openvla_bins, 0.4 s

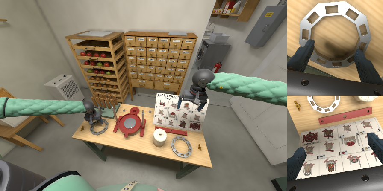R 275 76 584, 0 74 67, -99 -11 13, 110. L -401 239 827, 0 74 67, -99 8 -9, 72. Camera 801, 0 -74 -67

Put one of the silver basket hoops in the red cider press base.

128 128 128 128 128 128 255 128 149 149 129 127 129 167
